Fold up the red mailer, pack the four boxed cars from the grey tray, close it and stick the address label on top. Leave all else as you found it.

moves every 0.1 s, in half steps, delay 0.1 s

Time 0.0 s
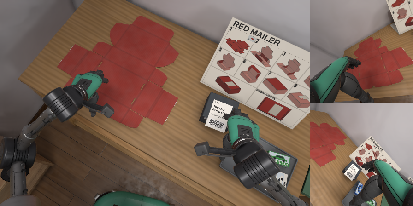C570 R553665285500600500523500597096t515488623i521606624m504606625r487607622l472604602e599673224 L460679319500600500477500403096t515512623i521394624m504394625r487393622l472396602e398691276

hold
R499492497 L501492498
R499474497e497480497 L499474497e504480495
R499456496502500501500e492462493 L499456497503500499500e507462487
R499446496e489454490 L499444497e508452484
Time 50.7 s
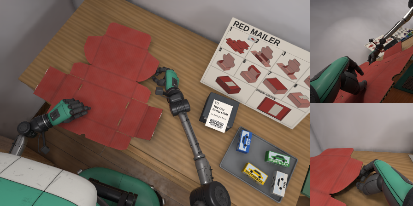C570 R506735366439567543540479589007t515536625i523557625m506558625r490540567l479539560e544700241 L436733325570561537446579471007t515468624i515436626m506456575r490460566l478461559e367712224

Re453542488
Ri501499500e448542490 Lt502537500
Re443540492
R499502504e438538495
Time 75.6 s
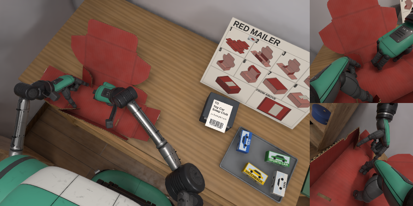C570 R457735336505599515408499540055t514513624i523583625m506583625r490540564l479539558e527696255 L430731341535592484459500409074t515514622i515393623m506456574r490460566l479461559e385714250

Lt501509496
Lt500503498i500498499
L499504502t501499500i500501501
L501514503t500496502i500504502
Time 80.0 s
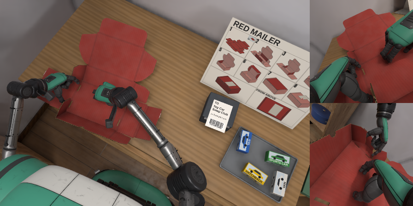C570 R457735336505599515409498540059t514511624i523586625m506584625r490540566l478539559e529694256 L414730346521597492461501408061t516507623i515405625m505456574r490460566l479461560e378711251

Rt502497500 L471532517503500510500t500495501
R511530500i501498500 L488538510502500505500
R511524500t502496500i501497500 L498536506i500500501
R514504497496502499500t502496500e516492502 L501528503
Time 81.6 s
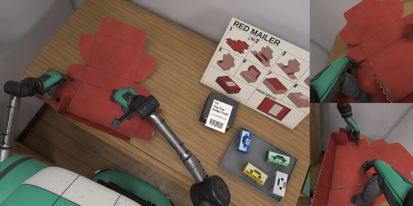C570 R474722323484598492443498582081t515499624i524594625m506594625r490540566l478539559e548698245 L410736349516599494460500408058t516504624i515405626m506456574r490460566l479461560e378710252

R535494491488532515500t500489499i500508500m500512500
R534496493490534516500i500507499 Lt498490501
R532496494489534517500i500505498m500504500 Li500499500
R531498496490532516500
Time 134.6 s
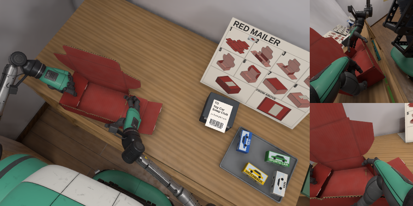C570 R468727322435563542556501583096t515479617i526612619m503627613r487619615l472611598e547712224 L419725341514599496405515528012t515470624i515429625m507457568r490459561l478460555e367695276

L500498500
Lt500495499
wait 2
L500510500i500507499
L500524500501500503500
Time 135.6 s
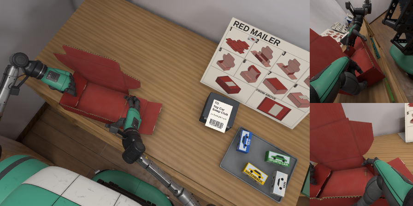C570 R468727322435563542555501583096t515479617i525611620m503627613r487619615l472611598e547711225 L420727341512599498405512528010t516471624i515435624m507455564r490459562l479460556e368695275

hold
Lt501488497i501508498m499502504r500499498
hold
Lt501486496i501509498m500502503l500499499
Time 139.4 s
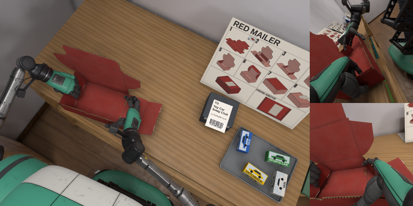C570 R468727322435563543556501583096t515479617i525611620m503627613r486619615l472611598e547712224 L422731340511599497405512530016t514481624i517444622m506456569r490456562l479459555e369696275

L500496500495498490500t500497500i500501500m500501500r500501500l500501501
L497484501495498485500t500501500i500503499m500501501r500501501
L494474504492498476500i500502499
L492468506491498471500i500502499
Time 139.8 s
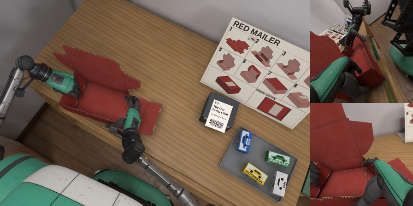C570 R468727322435563543556501583096t515479617i525611620m503627614r486619615l472611598e547712224 L422729340517598495406518529021t514486625i517442622m506456570r490456563l479460556e369697275

Ri497504498 L488474504489498464500t500497499i500501499
L486484503488498462500t500497499i500500499
L486496503488500462500e514510503
L489504502489500464500t501497500e508502507
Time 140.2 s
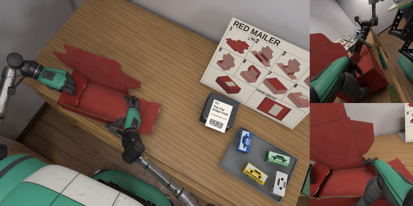C570 R468727322435563542556501583096t515479617i525611619m503627614r487619615l472611598e547712224 L421724340543589487415545526024t514487624i516439622m506456570r490456563l479460556e372699275

L493516502490500473500t501496500e504498506
L496526501493500483500t501495500i501503499e502500505
Rt499501500 L500534500t501492500i499493503m500501504r500504503l500501504
L503544499t501488500i499498502m500502503r500503502l500501503
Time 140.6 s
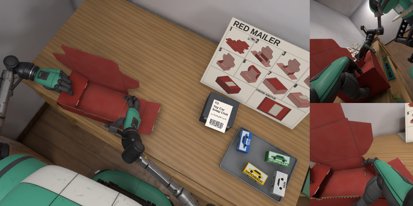C570 R468727322435563542555501583096t515479617i525611620m503627614r487620614l472611598e547711224 L420725340555582485422557524027t514488624i516437623m506454569r490457564l479461557e372699276

L505550498m500503502r500502500l500500501
Rr501496501 L508552496m500503502r500500498l501499498
L508552496m500503502r500500498
Rr500497501 Lm500503502r500500498l501500498
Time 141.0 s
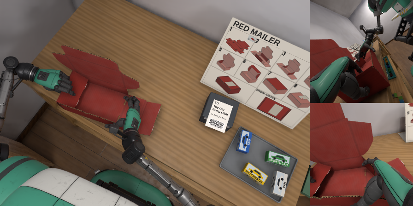C570 R468727322435563542555501583096t515480617i525611620m503627614r487619614l472611598e547711225 L420726341554583487421556526029t515487624i515434625m506452567r490458563l479460557e372699276

R497504508498500499500m500491503r500498501 L499504508498500499500m500503502r500500498l500500498
Lr500500498l500500498
R500504506i498504498m500492503r501498501 Li501504499m500503501r500500498l500499498
L502510501m500502499r500500498
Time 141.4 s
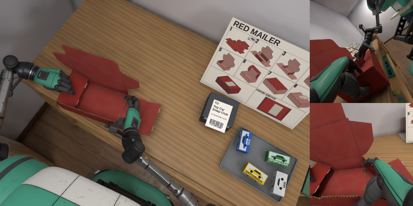C570 R468727323435564542555501583096t515479617i524611620m503627613r486619614l472611598e547711225 L420725342553584487421555526028t515486625i515433625m506452569r490458560l479460555e372699276

R500504500 Lm500502499l500499499
Lt500491499
L500510500495500496500
L498508499493502489500m500503500r500500501l501501501
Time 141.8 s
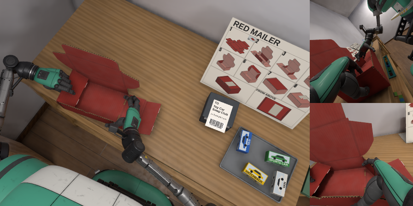C570 R468727323435564542555501583096t515479617i525611620m503627613r486619614l472611598e547711225 L420725342554583487421556526028t515486625i516434625m506452569r490458559l478459553e372699276

L496508501489502483500t501490499m500503501r500501502l501501502e510500512
L496508501486504480500e507494517
Rr501497501 L495508502485502478500m500503501r500501502e508494520
L490512505487502472500l500500501e517502523
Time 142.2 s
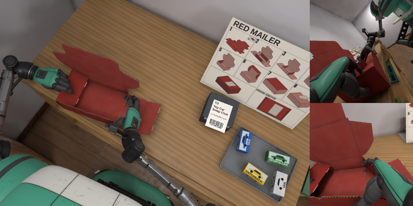C570 R468727323435564542555501583096t515479617i525611620m503627613r486619614l472611598e547711225 L419724342564574480429567523030t514488624i516433625m506453570r490459561l479460555e373698279

L490518505489500473500i500504499l500500501e524506523
Rr500498501 L495526502m500503500r500500501e517506517
L502534501494500494500e509502510
Ri498505498 L507540498i501507499m500503501e506500508
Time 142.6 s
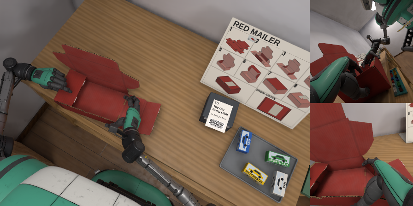C570 R468727322435564542555501584096t515480617i525611620m503627613r486619614l472611598e547711225 L417724342572566478438575521031t514488624i515430625m506452571r490459562l479460556e375697282

Rr501498501 L509544499e506502506
hold
Ri496504498m501491504r501499500
hold
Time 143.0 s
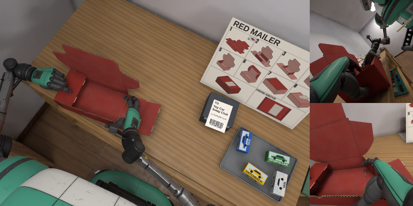C570 R468727322435564542555501584096t515480617i525611619m503627613r486619614l472611598e547711225 L417725342573565479438576522032t515486624i515427625m506450571r490459563l479460556e374696283

hold
Rr501499500
Rr501500500 L511534498t500495500i500506499m500502502
R499502504 L510516497492502504500t500499500i500501500m500500501
R499500504 L510498497493502508500t500501500i500499500m500499501
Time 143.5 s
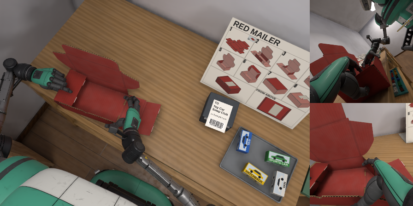C570 R468727322435564542555501584096t515479617i524611619m502627613r486620613l472611598e547711225 L417725342573566479438575522032t515486624i515427625m506449571r490459563l479460556e374696282

R499498502m502491504 L509482499496500511500t500502500i500498500
R498498499t501500501i498504499 L502470501501500515500t501500500i500499500
R498498499 L487474506505500517500t501500500i500499500
L471492509505500517500t500505500i500492500m500501500
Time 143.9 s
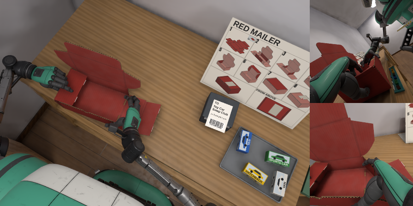C570 R468726322435564542555501583096t515478617i523613620m502626614r487620613l472611598e547711225 L417721343565573479430568522036t515488624i515425625m506449572r490459563l479460556e370694281

Rt499501500m502493503 L464510512t500511500i500484500m500502500r500500502l500500502
L466516511t500515500i500481500m500504502
L481512506t500516500i500479499m500505500r500500502
Lt500509500i500488499m500504501r500500502l500500501
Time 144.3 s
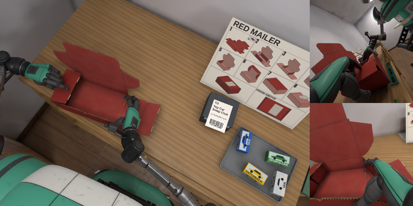C570 R468726323435564542555502583096t515479617i524613620m502626614r487620613l472611598e547711225 L410723345562576480428565522056t515501624i515407626m506452573r490459564l478460558e370692283

Lt500502500i500496500m500504501
Li500502500
Li500504500l501501501
R499504497 L502496501501500498500t500494500i500508500
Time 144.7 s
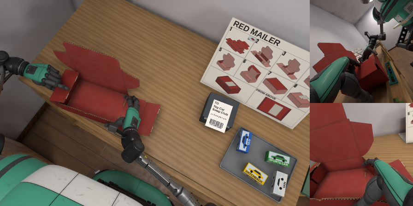C570 R468726323435564542555502583096t515479617i524613620m502626614r487620613l472611598e547711225 L410723345562576480428565522062t515506625i515400625m506456574r490459566l478460559e370692283

R499506496t499501501 L504490501501500496500t500489500i500513500
R499506496i499502499 L504490501t500489500i500513501
L503494499t500490499i500513500
Rt499501500 L505498498t500489500i500512500
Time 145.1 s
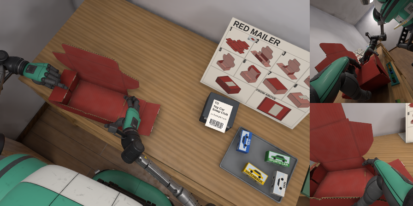C570 R468727322435564542555501583096t514479618i524612620m502626614r487620613l472611598e547711224 L411721345563575480429566523045t515495625i515413626m506456574r490459566l479461560e370692283

Ri498503498 L510502497t500489500i500511500
L518498496t500495500i500505500
L526494492t500499500i500503500
L531494490t501488498i501514497m500500498r500500498l500499498
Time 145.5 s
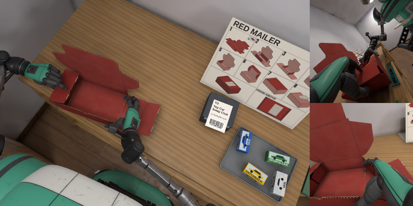C570 R468727322435564542555501583096t514480617i524611620m502626614r487620613l472611598e547711224 L413721344563575480429566523030t515486624i515424626m506457574r490459566l479461560e370693282

L529498489t501494500i501507499m500500497r500500497
L522504491t500493499i500507499e495504490
L517508495499500502500t500495500i500504500l500500499
L508514496501500504500
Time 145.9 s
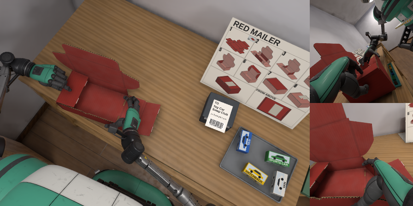C570 R468727322435564542555501583096t514480617i524612620m503627614r487620613l472611598e547712224 L418721342563575480428566523020t515480624i516432624m506457571r490459563l479460558e369694280

L503516499t500495500i500504500
Rt501500500 L501516498501500503500i500505499
hold
hold
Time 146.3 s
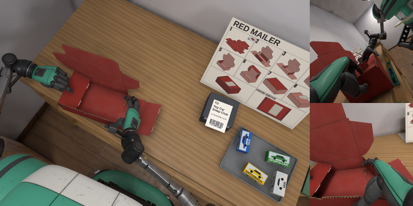C570 R468727322436564542555501583096t514480617i524612620m502627614r487620613l472611598e547711224 L418723342561577481427564523016t515476624i515434624m506457571r490459563l479460557e369694279

hold
hold
R498500499 L503514499499500502500
R500498500 L503522497501500504500
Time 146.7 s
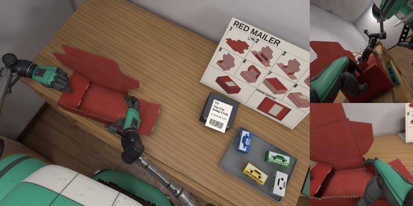C570 R468727322436564542555501583096t515479617i524612620m502627614r487620613l472611598e547712224 L418723342561577481427564523016t515476624i515434624m506457571r490459563l479460557e369694279

L505528498501500504500
R500498500 L506528496501500504500
L506530496501500504500
Ri497503498m502491503 L506536496500500506500t500498500
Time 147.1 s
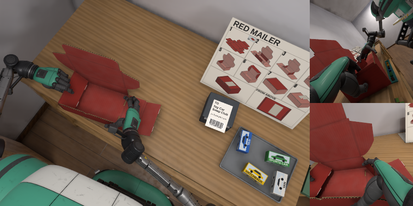C570 R468726322435564542555501583096t515479617i524612620m502627614r487620613l472611598e547711224 L419726342559579482425562524016t515476624i515434624m506456569r490459563l479460557e369694279

L504536495
L504536495
Rm502492504 Lt500496500i500505500
Lt500496499
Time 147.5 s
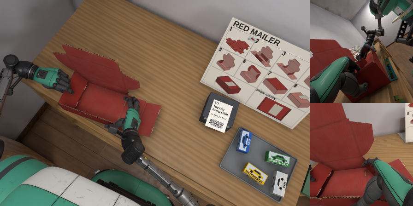C570 R468726321435564542555502583096t515480617i523610620m502627614r487620613l472611598e547711224 L419726342558580484424560525016t515475624i515435624m506454568r490459563l479460557e369694279

Lt500496499i500506499
Li501505499
Lt500495499i501506499m500503502
Lr500500499
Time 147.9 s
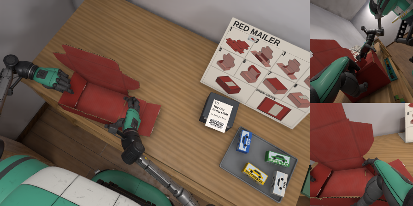C570 R468726321435564542555502583096t515480617i523611619m502627614r487620613l472611598e547711224 L418726342558580484424560525014t515475624i516437625m506453568r490459563l479460557e369694279

L506534496496500505500l500500499
L508534494498500512500m500503501
L510534495500500519500r500499499l500500499
L513532494501500522500m500503501r500499498l501499498
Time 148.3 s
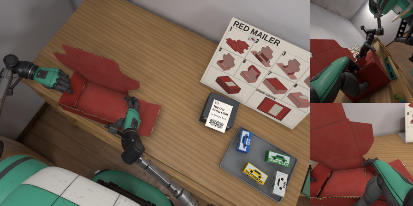C570 R468726321435564542555502583096t515480617i523611619m501627614r487620613l472611598e547711224 L419726342553584486420555526013t515475624i516439624m506453566r490459562l478460556e368693278

L512532496500500517500m500503501r500499498
L510532495497500509500t500496500i500501500m500502502r500499497l500499498
L501502504500500500500t500497500i500499500r500500498
R501502504 L499502504499500497500
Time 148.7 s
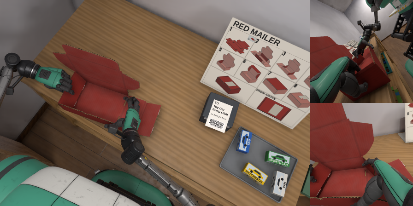C570 R468726321435564542555502583096t515480617i523611619m501627614r487620613l472611598e547712224 L419726342547588488417548527014t515476624i516440625m506454563r490458560l479459554e366692278

Lt500495500i500502500m500502503r500500501
Ri498504499 Ll501501501
hold
Lt500497499i500503499m500500502
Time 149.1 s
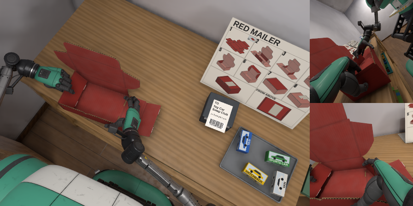C570 R468726322435564542555501583096t515479617i523612619m501627614r487620613l472611598e547711224 L419726343548587488417549527014t515476625i516437625m506456566r490458560l479460554e367692278

R497502501 L503518499496500501500i500502499
R497500503m503492503 L504534495492500504500t500498499i500501499m500500503r500501501l500500501
R495500502500498500500 L505540493t500498500i500501500m500501505r500501502l500500502
hold
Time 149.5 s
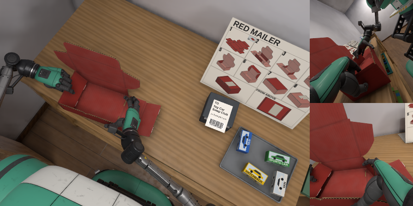C570 R467726322435564542555501583096t515479617i523612620m501626614r487620613l472611598e547711225 L419726343547587487417549526015t515476624i516437625m506454564r490459561l479460555e367692278

Lm500502507r500500502
Ll500500501
hold
L504538495494502500500t500499500i500501500m500500504
L501538498491504495500m500500502
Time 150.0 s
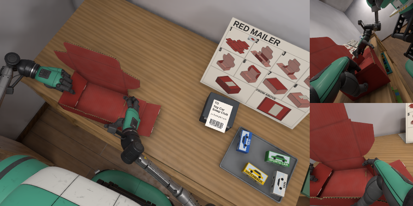C570 R467726322435564542555501584096t515480617i523612620m501626614r487620614l472611598e547711225 L419726343547587487417549527015t515476624i516436626m506454564r491459563l479460557e367692278

L496538501491504490500t500501500i500499500m500500501r500500499l500500499
L493542502490502488500t500502500i500499500
L490544503490500488500t500503500i500498500m500501501
L490548503489500490500
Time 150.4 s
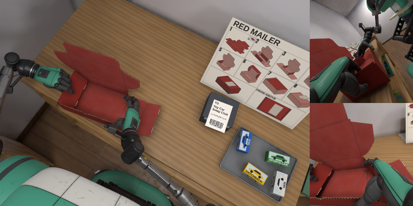C570 R467726321435564542555501584096t515480617i523612620m501626614r487620614l472611598e547711225 L418726343554583484422556527020t515478625i515433626m506452564r491459562l478460556e369693280

L490550503489500494500t500501500i500501499
Lt500499500m500502500
L497548501491500501500t500498500i500505499m500504499
Li501507499m500505498
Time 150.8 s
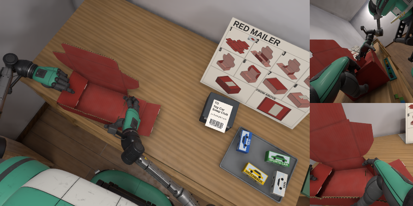C570 R467725321435564542555500584096t515480617i524612620m501627614r487620613l472611598e547711225 L417726343558580484424560527025t515479625i515427626m506450566r491459562l478460556e371694281

Li501508499
Li501510498m500506498
Ri497503498 L498548499
Lt500501500m501507498
L498544499t500507500i500501499m501507500r500500502l500500501
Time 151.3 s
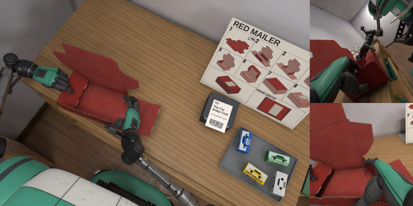C570 R468726321435564542555500584096t515479617i524611620m501627614r487620613l472611598e547711225 L417726343558580484425560527022t515477625i515428626m506451565r491459562l478460556e371694281

R497504508498500499500 L497506508498500499500t501500500i500507498m501507501l500500502
Lt500498500m500507502
Li501509498m500506503
Rm502492503 Lm500505505
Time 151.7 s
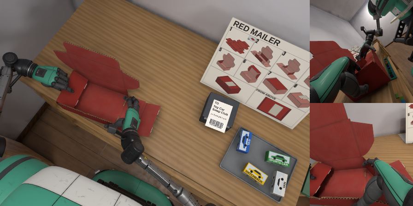C570 R467726322436565541555501584096t515479617i523612619m501626614r487620613l472611598e547711225 L417726344558580484425560528020t515478625i515429625m507457566r491459564l478460558e370694281

Rt500501500 Lm500504505
Li501507499m500502505
Lm500501505
L501516498t500505500i501500500m500500505r500500501
